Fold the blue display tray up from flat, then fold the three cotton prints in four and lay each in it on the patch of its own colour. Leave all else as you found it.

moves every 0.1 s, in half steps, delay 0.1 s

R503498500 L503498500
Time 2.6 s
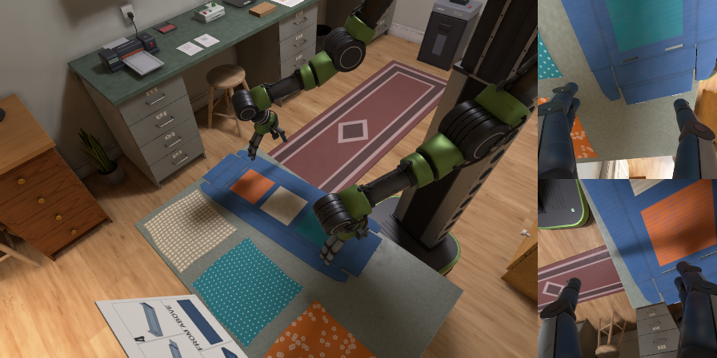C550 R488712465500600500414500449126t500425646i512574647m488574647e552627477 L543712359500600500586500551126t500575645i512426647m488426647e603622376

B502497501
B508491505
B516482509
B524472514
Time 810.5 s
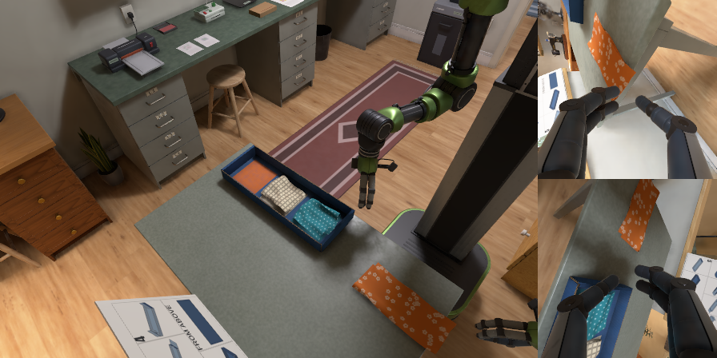C550 R558702391491567426491426434022t500480645i512518647m488519646e636661461 L621726299422557527554582482022t500520646i512481647m488481646e693661361

R441486542500472500500 L465514453502538506500
R441486542500472500500 L464514455502538506500
R446486541500474500500 L464514457501536504500
R461490531501480502500 L474508470500526503500
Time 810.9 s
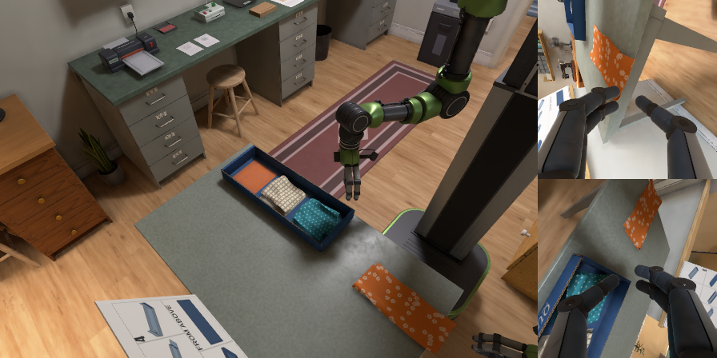C550 R548700398504566425503425434022t500480645i512518647m488519646e627662456 L615729291429553546545585471022t500520646i512481647m488481646e684656343

hold
L496500495500506500500
L501498502
R501498502500500500500
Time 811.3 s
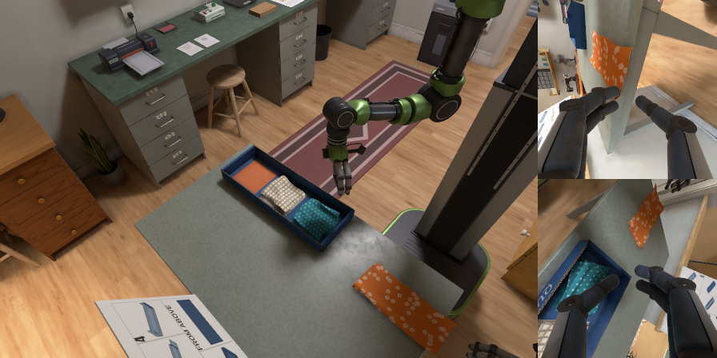C550 R545699400507567426507426433022t500480645i512518647m488519646e624662455 L613729289432553551542585469022t500520646i512481647m488481646e681653338

hold
R500498500
hold
L494502505t500508500i500492500m500492500
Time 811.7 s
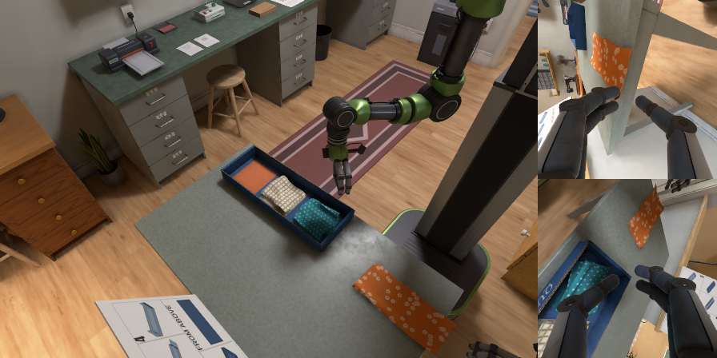C550 R545699400507567426507426433022t500480645i512518647m488519646e624662455 L613729289432553551542585469022t500520646i512481647m488481646e681653338

L485510516497502497500t500512500i500488500m500488500
L475520524496504495500
L468524530496506495500
L465526530496506495500
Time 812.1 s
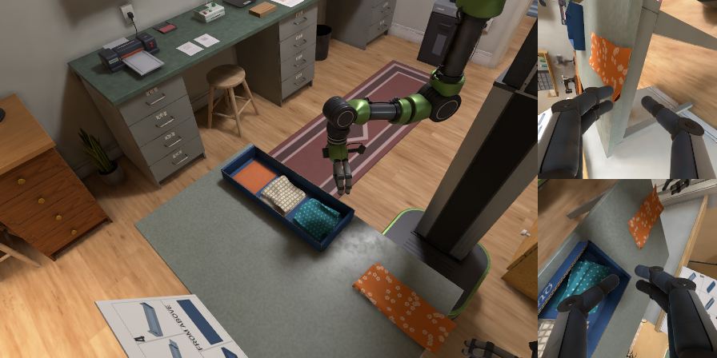C550 R545699400507567426507426433022t500480645i512518647m488519646e624662455 L610731291433554551543584467043t500531646i512471647m488470647e679653338

L463526531495506494500
L466526531495506494500
L465526533496506495500
L465522533497504497500
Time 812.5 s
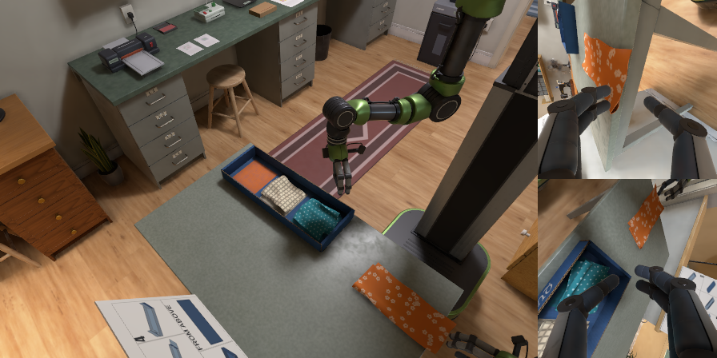C550 R545699400507567426507426433022t500480645i512518647m488519646e624663455 L605736296437557552545582464045t500532646i512469647m488469647e675652338

L463518534
L462512535
L462506535497500500500
L468502530
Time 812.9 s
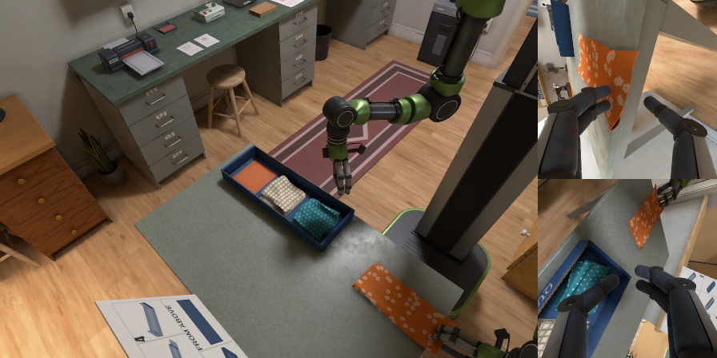C550 R545699400507567426507426433022t500480645i512518647m488519646e624662455 L599739301438558552545581462045t500532646i512469647m488469647e672651339

L480500520
hold
hold
hold
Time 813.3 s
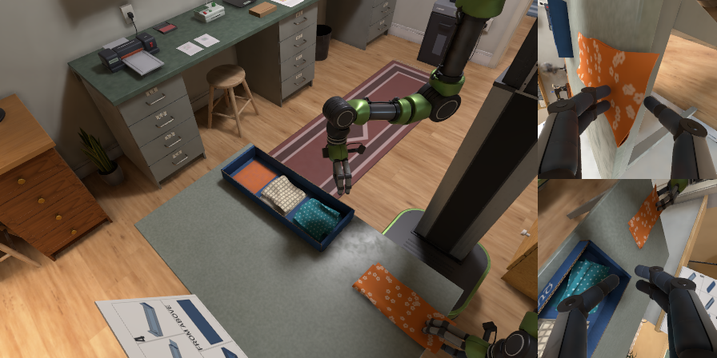C550 R545699400507567426507426433022t500480645i512518647m488519646e624662455 L595739304438559552545581462045t500532646i512469647m488469647e671651340

hold
L501500502
L501502502
L501504502
L501506502
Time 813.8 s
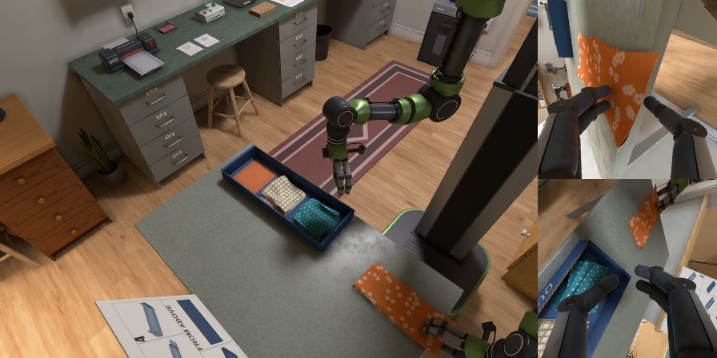C550 R545699400507567426507426433022t500480645i512518647m488519646e624662455 L595740304438559552545581462045t500532646i512469647m488469647e671651340

L501508502
L501508502
R501500502 L501506502
R501498502 L501498502i500501499
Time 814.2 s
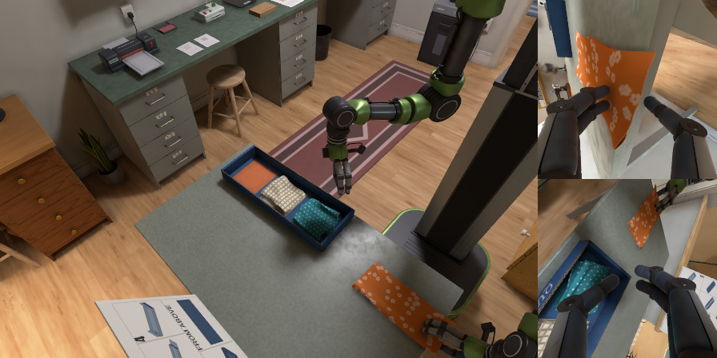C550 R545699400507567426507426433022t500480645i512518647m488519646e624662455 L595741304438559552545581462047t500532646i512467647m488468646e670650339

hold
Lm500502500
Li500502500
hold
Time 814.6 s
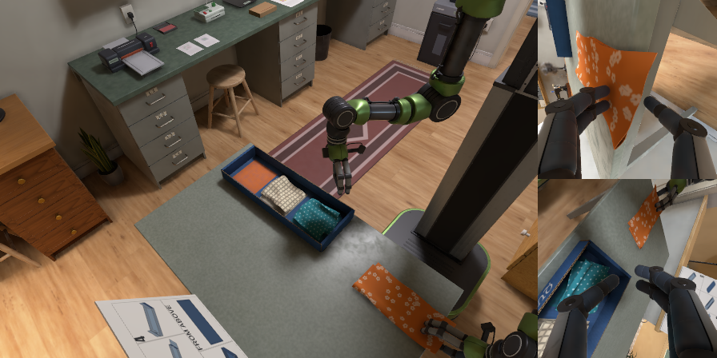C550 R545699400507567426507426433022t500480645i512518647m488519646e624663455 L595740304438559552545581462046t500532646i512469646m488469647e670650339

hold
L506500500m500502500
L509500498
L509500495i500502500
L510500494
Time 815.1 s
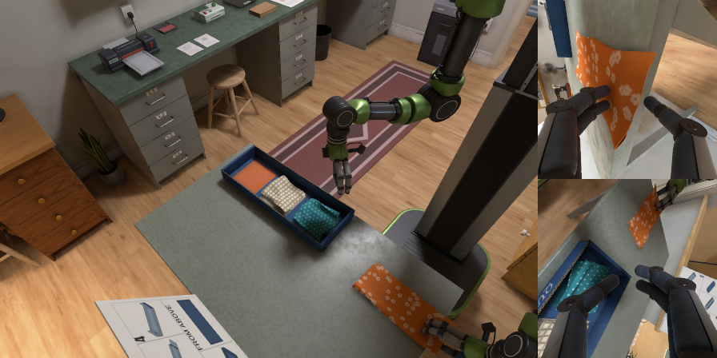C550 R545699400507567426507426433022t500480645i512518647m488519646e624662455 L595741304438559552545581462046t500532646i512468647m488468647e670651339

hold
L506498498
L503492500
L501486502m500503500
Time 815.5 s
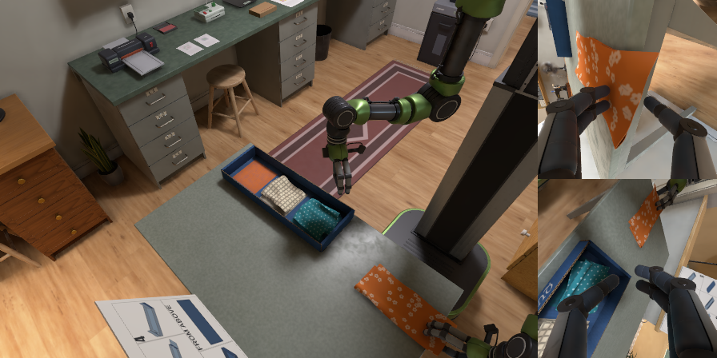C550 R545699400507567426507426433022t500480645i512518647m488519646e624663455 L596740303438559552545581462046t500532646i512469647m488469647e671651339

L497484505
L493482511503502500500m500501500
L493476511i500499500m500499500
L496470508
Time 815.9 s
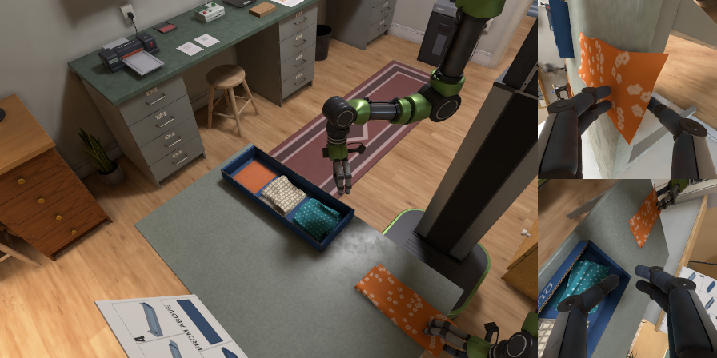C550 R545699400507567426507426433022t500480645i512518647m488519646e624663455 L596738304439559553545581462044t500532646i512470647m488471647e671651341

L500464503500500500500
L501462502m500499500
L501462502
L501464502
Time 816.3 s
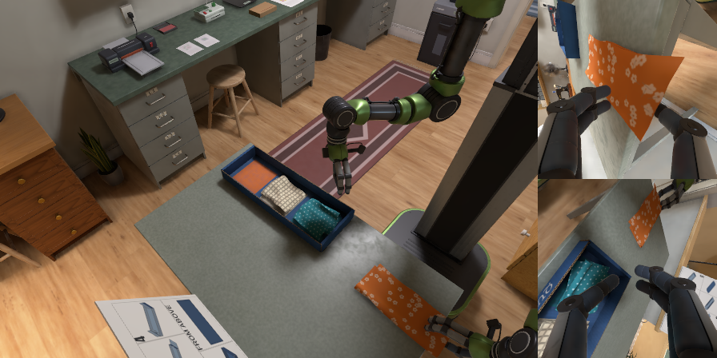C550 R545699400507567426507426433022t500480645i512518647m488519646e624663455 L595732304439559553545581462045t500532646i512469647m488470647e673653343

L501474502
hold
hold
L501496502
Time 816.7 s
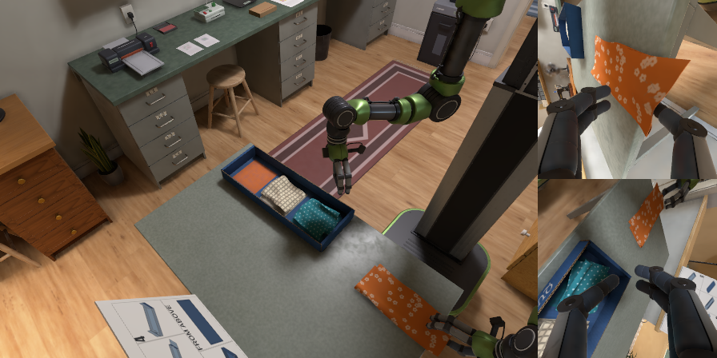C550 R545699400507567426507426433022t500480645i512518647m488519646e624663455 L595729304439559553545581462045t500532646i512469647m488469647e674654344

hold
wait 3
L503500500t500491500i500508500m500509500
L504502499t500488500i500512500m500512500
L503504497t500487500i500512500m500512500
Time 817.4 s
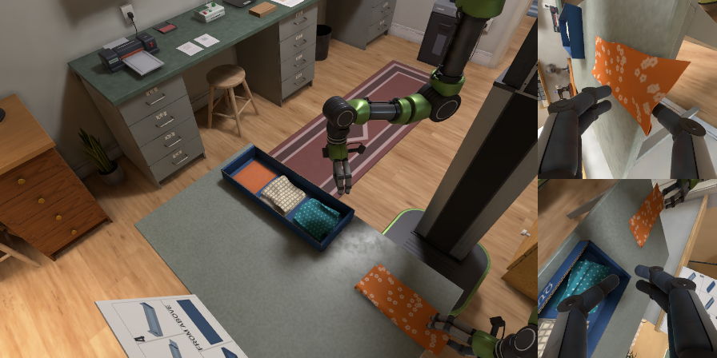C550 R545699400507567426507426433022t500480645i512518647m488519646e624663455 L595729304439559553545581462034t500526646i512475647m488476647e674654344

L503504497t500495498i500503499m500503499
L502504499t500492497i500505498m500505498
R501500502 L504504499t500493497i500505498m500506498
L504504499t500499500i500501500m500501500
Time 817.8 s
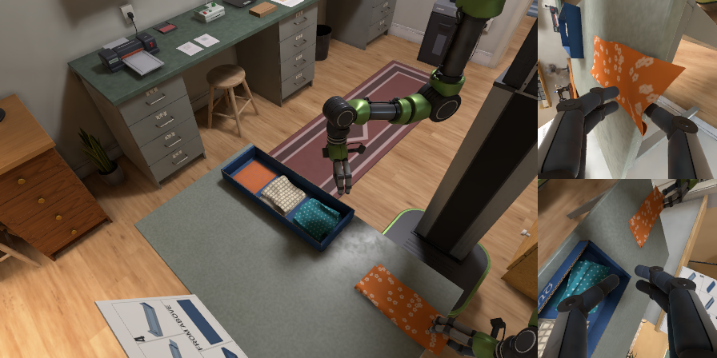C550 R545699400507567426507426433022t500480645i512518647m488519646e624662455 L596730304439559553545581462016t500516644i512482645m488483645e674653344

L506504498t500490497i500508498m500508498
L506504498t500481491i500516494m500516494
L504504499t500476487i500520492m500520492
Lt500508504i500494503m500494503
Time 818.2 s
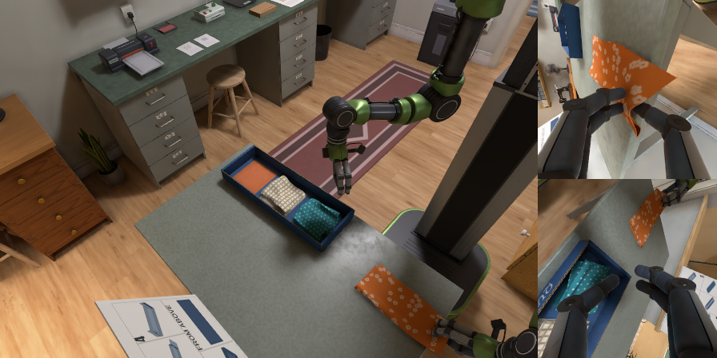C550 R545699400507567426507426433022t500480645i512518647m488519646e624662455 L596731303439559553545581462000t500505639i512492642m488492643e674653343

Lt500507505i500495503m500496503
Lt500505504i500496502m500497502
Lt500507503i500496502m500495502
Lm500496501
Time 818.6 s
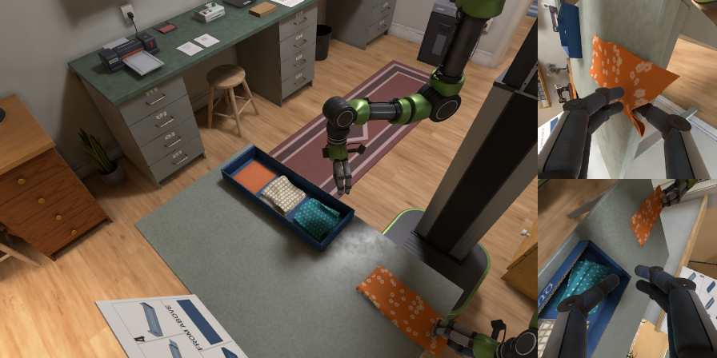C550 R545699400507567426507426433022t500480645i512518647m488519646e624662455 L596731303439559553545581462010t500514645i512486646m488486646e674653343

hold
hold
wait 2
Lt500495500i500505500m500505500
hold
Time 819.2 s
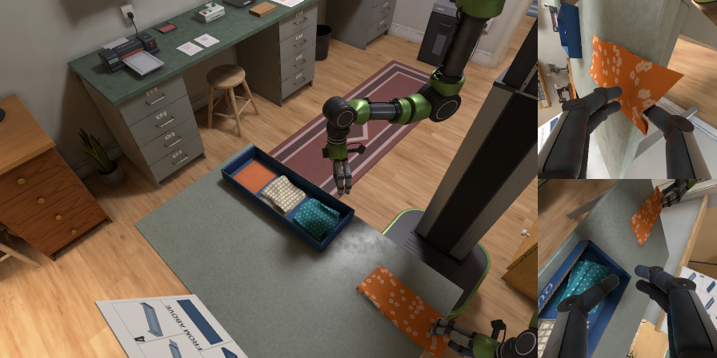C550 R545699400507567426507426433022t500480645i512518647m488519646e624662455 L596731303439559553545581462015t500517646i512485647m488484646e674653343

Lt500495500i500505500m500505500
Lt500495500i500505500m500505500
Lt500495500i500505500m500505500
Lt500495500i500506500m500505500
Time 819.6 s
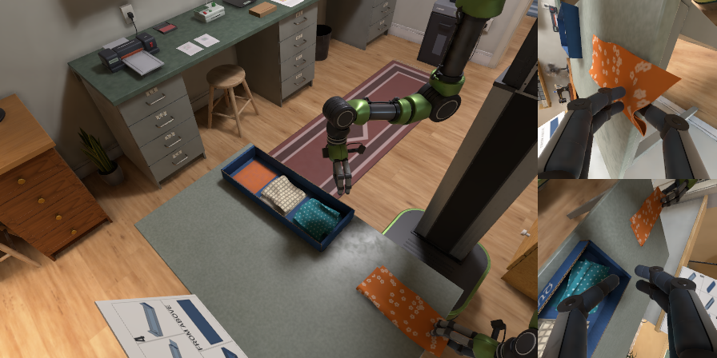C550 R545699400507567426507426433022t500480645i512518647m488519646e624662455 L596731303439559553545581462003t500510646i512491647m488490647e674653343

Lt500495500i500506500m500505500
Lt500494500i500506500m500505500
Lt500493499i500507499m500506499
Lt500496498i500504498m500503499
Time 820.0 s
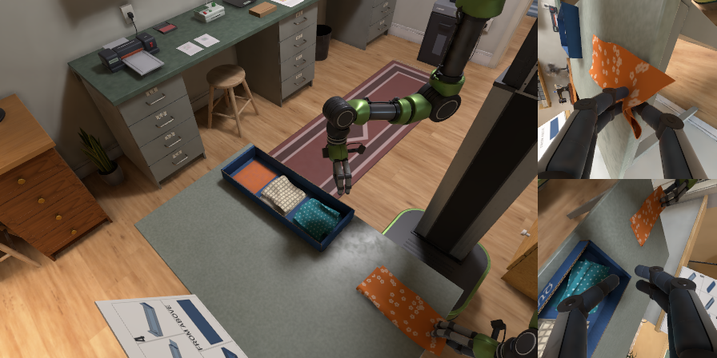C550 R545699400507567426507426433022t500480645i512518647m488519646e624662455 L596731303439559553545581462000t500507647i512494648m488493648e674653343

Lt500491496i500508496m500507497
Lt500488494i500511495m500509496
Lm500510496
hold
hold
Lm500509496
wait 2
L497480505
L493464511
L487452516499500498500
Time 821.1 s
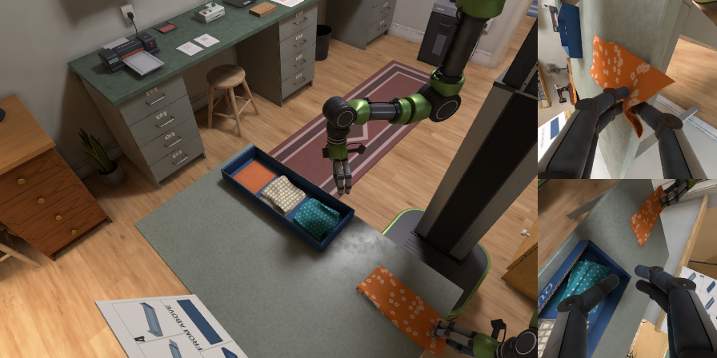C550 R545699400507567426507426433022t500480645i512518647m488519646e624662455 L596729304439559553545581462000t500507647i512494648m488494648e674654344

L483450523497500497500
L478452527493500495500
L476454531492500494500
L472456532491500492500
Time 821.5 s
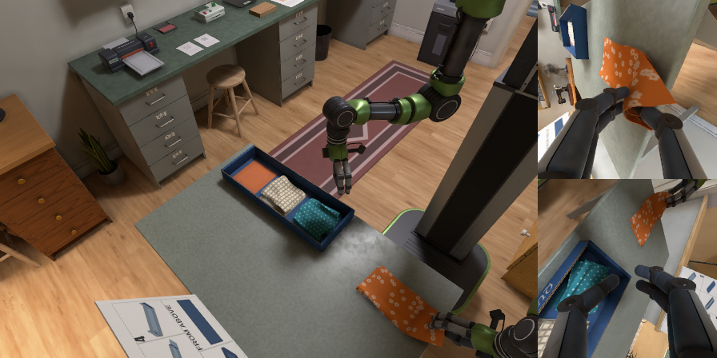C550 R545699400507567426507426433022t500480645i512518647m488519646e624663455 L592721308440562550547578459000t500507647i512494648m488494648e675655348

L470460536491500492500
L469464537491500489500
L467468538489500491500
L466472540488502489500
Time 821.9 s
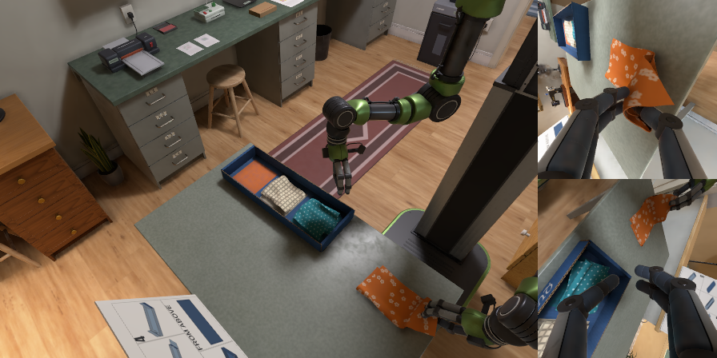C550 R545699400507567426507426433022t500480645i512518647m488519646e624662455 L588716313443568547551574456000t500507647i512494648m488494648e674656352

L464478541487502488500
L464482544484500485500
L462488542483500483500
L464494544480500480500
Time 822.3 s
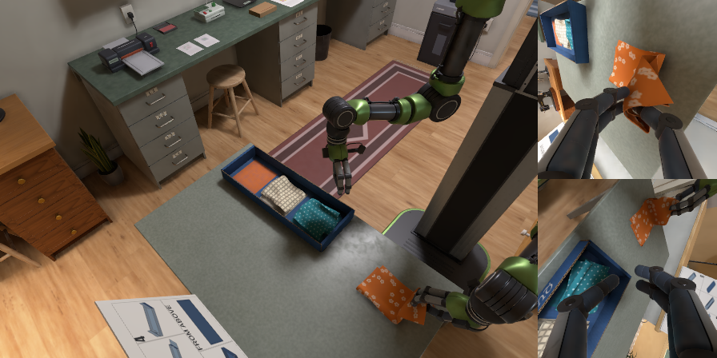C550 R545699400507567426507426433022t500480645i512518647m488519646e624662455 L582713320449576542556566450000t500507647i512495648m488494648e671656355

L464500541478500480500
L467506541476500478500
L466510540475500477500
L469516537475500477500
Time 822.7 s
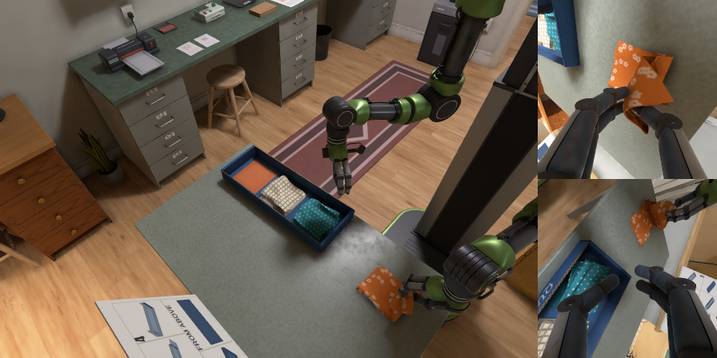C550 R545699400507567426507426433022t500480645i512518647m488519646e624663455 L576714326459586531563551442000t500507647i512495648m488494648e665654357

L470522536475500477500
L473526533475500477500
L476530531475500477500
L478530527475500477500
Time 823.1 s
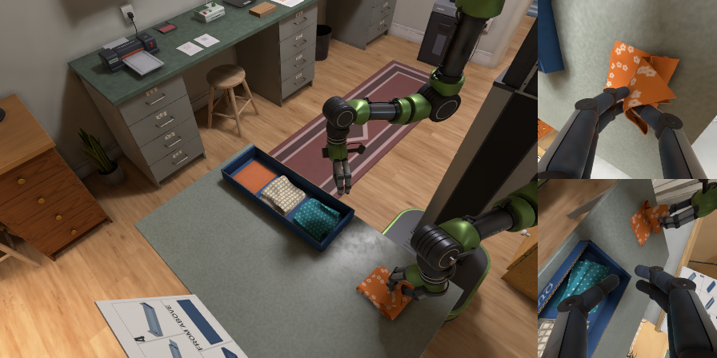C550 R545699400507567426507426433022t500480645i512518647m488519646e624662455 L572719331471594519569534436000t500507647i512495648m488494648e657651360

L481534524475500477500
L483538520476500478500
L486540517478500480500
L492530512484500485500
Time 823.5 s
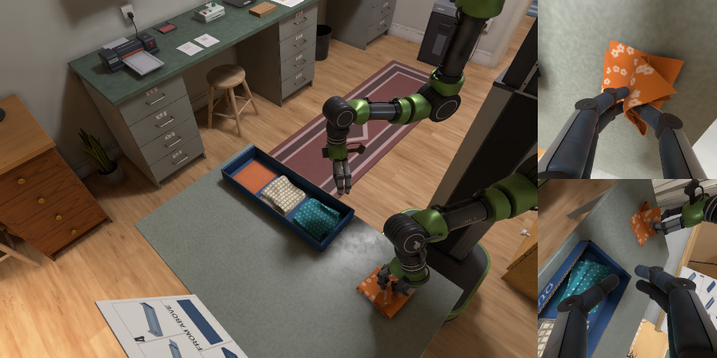C550 R545699400507567426507426433022t500480645i512518647m488519646e624663455 L568726334484599505573515433000t500507647i512495648m488494647e647645362

hold
hold
hold
hold
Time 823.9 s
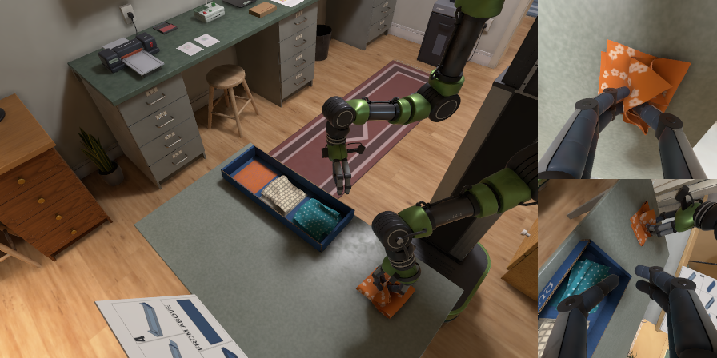C550 R545699400507567426507426433022t500480645i512518647m488519646e624662455 L568727335487599502573511432000t500507647i512495648m488494647e643643363

hold
hold
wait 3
Lt500488495i500497500m500497500
hold
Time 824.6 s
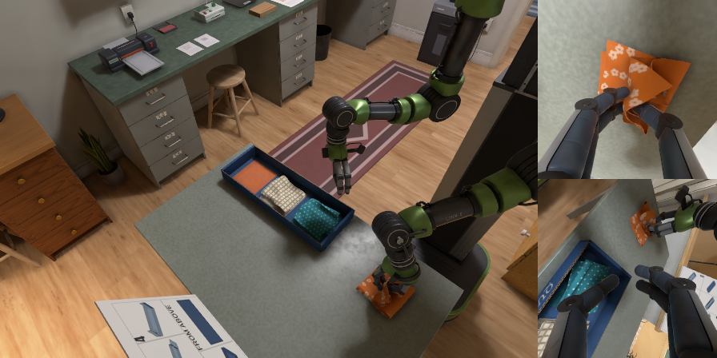C550 R545699400507567426507426433022t500480645i512518647m488519646e624662455 L568727335487599502573511432000t500507647i512494648m488494648e643643363

Li500494502m500494502
Li500494502m500494502
Li500494502m500494502
Li500494502m500494502
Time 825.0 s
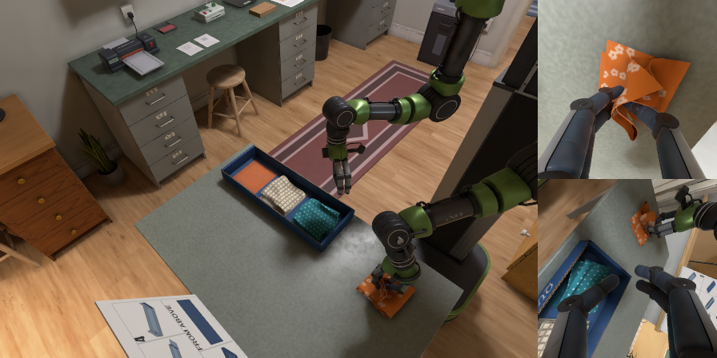C550 R545699400507567426507426433022t500480645i512518647m488519646e624662455 L568727335487599502573511432000t500498644i512486650m488485650e643643363

Li500494502m500494502
Li500494501m500494501
Lm500494501
Li500496500m500494501
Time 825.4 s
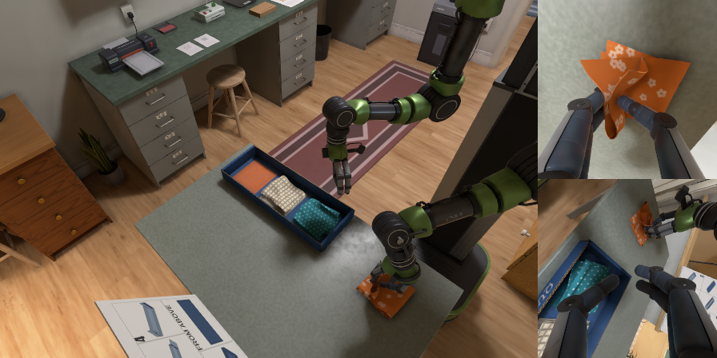C550 R545699400507567426507426433022t500480645i512518647m488519646e624662455 L568727335487599502573511432000t500495642i512479652m488478652e643643363

Li500495500m500494501
Li500495500m500495500
Li500495500m500496500
Li500495500m500496500
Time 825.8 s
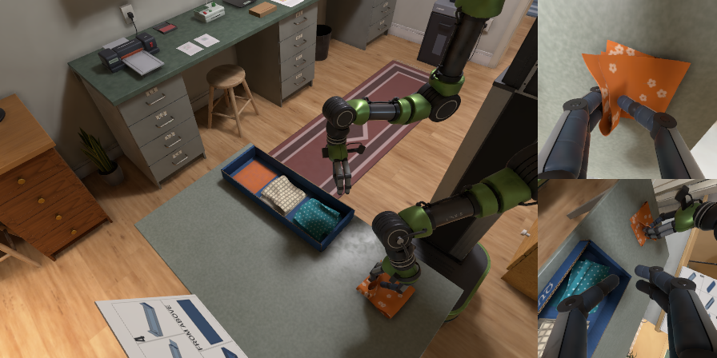C550 R545699400507567426507426433022t500480645i512518647m488519646e624662455 L568727335487599502573511432005t500495642i512474652m488472653e643643363

Li500494500m500495500
Li500494500m500495500
Li500494500m500495500
Li500494500m500495500
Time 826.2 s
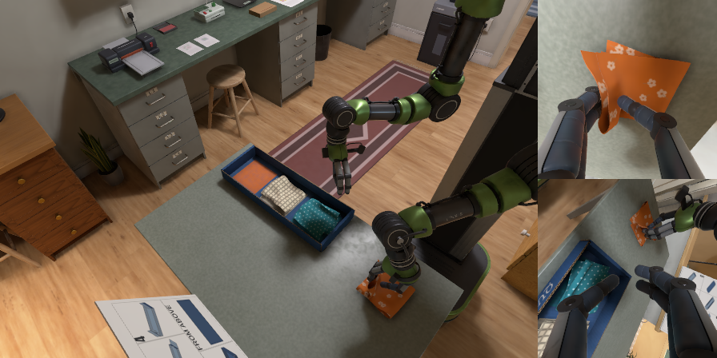C550 R545699400507567426507426433022t500480645i512518647m488519646e624662455 L568727335487599502573511432011t500495642i512467652m488467653e643643363

Li500495500m500496500
Li500495500m500496500
Li500495500m500496500
Li500495499m500496499
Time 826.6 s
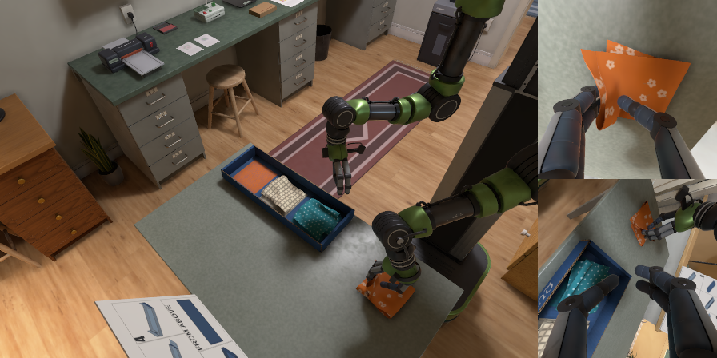C550 R545699400507567426507426433022t500480645i512518647m488519646e624662455 L568727335487599502573511432017t500495642i512461652m488462653e643643363

Li500496499m500496499
Li500496499m500496499
Li500495499m500495499
Li500495499m500495499
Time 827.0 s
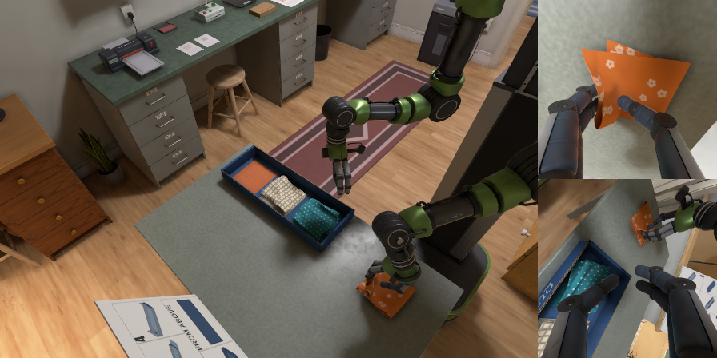C550 R545699400507567426507426433022t500480645i512518647m488519646e624662455 L568727335487599502573511432021t500495642i512456651m488458652e643643363

Li500494499m500495499
Li500494499m500494499
Li500494499m500494499
Li500494499m500494499
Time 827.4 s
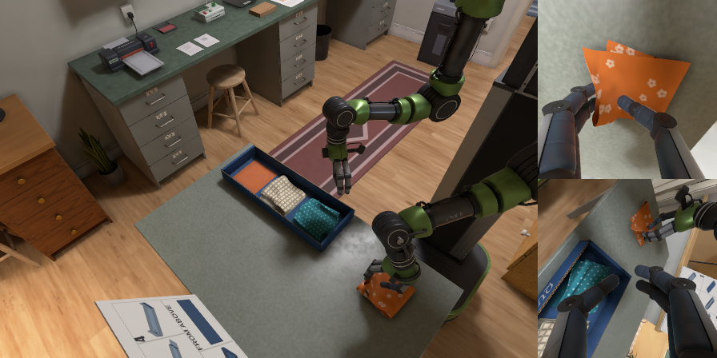C550 R545699400507567426507426433022t500480645i512518647m488519646e624662455 L568727335487599502573511432028t500495642i512450650m488451650e643643363

Li500495499m500494499
Li500495499m500495499
Li500495499m500495499
Li500495499m500495499
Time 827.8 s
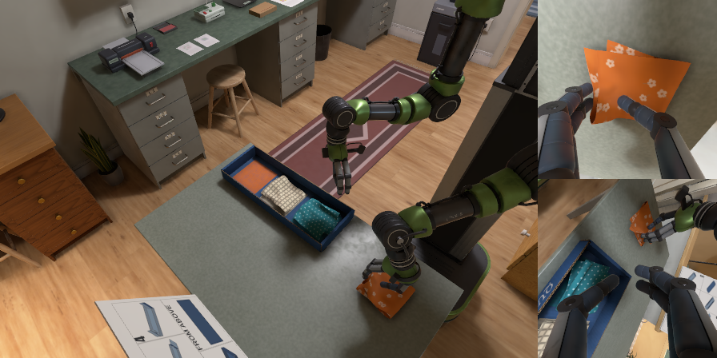C550 R545699400507567426507426433022t500480645i512518647m488519646e624662455 L568727335487599502573511432034t500495642i512444649m488445649e643643363

Li500496499m500495499
Li500496499m500496499
Li500496499m500496499
Li500496499m500496499
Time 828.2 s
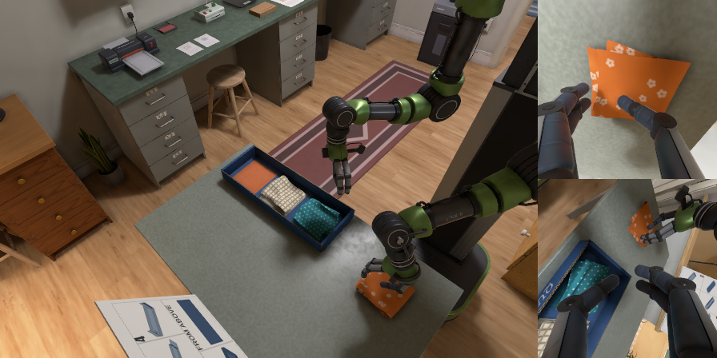C550 R545699400507567426507426433022t500480645i512518647m488519646e624662455 L568727335487599502573511432041t500495642i512437647m488438648e643643363

Lm500497499
Li500499499m500498499
R503500495504494505500t500491500i500509500m500509500 L503488497t500528504i500529500m500529499
R503502482513482510500t500483500i500517500m500517500 L506468495t500533504i500530500
R504504471520472514500t500480500i500520500m500520500 L511452491t500528502i500525499m500524499
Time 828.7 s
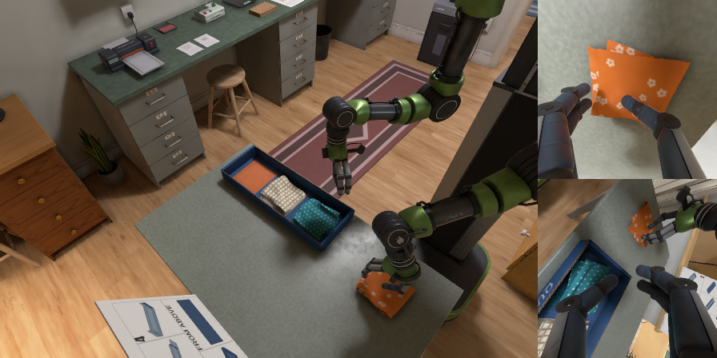C550 R545699399509570429512428431044t500469646i512529647m488529647e623663455 L568725334487599502573511432042t500521646i512461648m488461647e644643363

R505504462524464519500i500515500 L517446486503500503500t500519500
R505504462525462521500 L526454478507500505500
R503504461525460521500 L535466467511498509500
R506506461525462521500 L543476461515498511500m500501500
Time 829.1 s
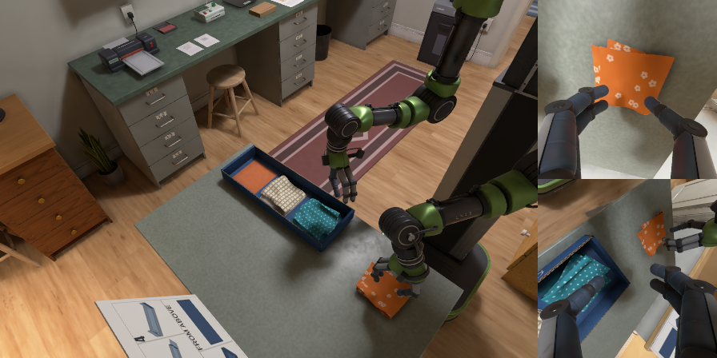C550 R545701394514579440531439427064t500459645i512540647m488540647e619662452 L571718331485599505573515433050t500533646i512467647m488466647e650647362

R505506459525462521500 L546482456517498514500
R506506461527462522500 L549484453519500516500
R505506459528460521500 L549486453519500516500
R505506462528460521500 L549486453519500516500
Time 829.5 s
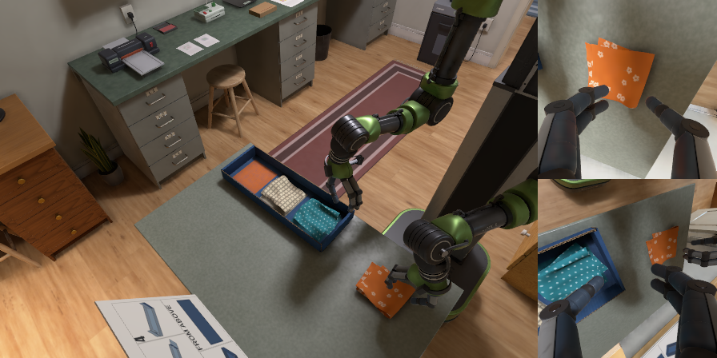C550 R546702388516588456553455428065t500458645i512540647m488540646e615662449 L578716324477596514571527435050t500534646i512467647m488467647e659652359

R506506461525462521500 L548486454517500514500
R505506462525462521500 L548484454517498514500
R506506461525462521500 L549486453517498514500
R506506461525462521500 L549488453519498516500
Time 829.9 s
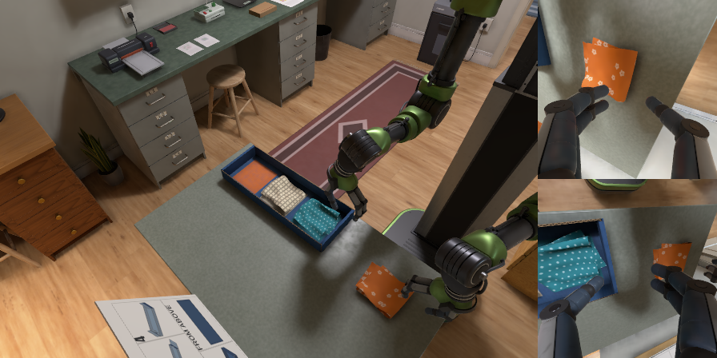C550 R546704382514595473572471436065t500458645i512540647m488540646e613661445 L585714317469592524569539439050t500534646i512467647m488467647e666654356

R505506459525460521500 L548494454519500516500
R506506461525460521500 L546500456517500517500
R506506461525460521500 L546504456516500515500
R507508462524460519500 L547510457514500517500
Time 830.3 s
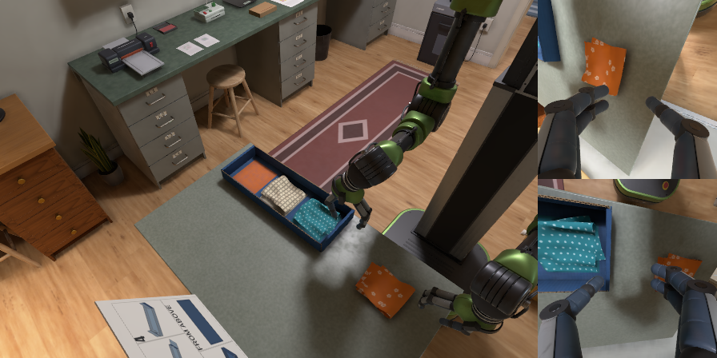C550 R546705376507599489586488451065t500458645i512540647m488540646e612661440 L592713310461586533565551444050t500534646i512467647m488467647e672656354

R506512464520460517500 L546514458514500517500
R506516464514456514500 L546516458516500518500
R507522465508454509500 L544514460516500518500
R508526467503450503500 L546514458516500518500
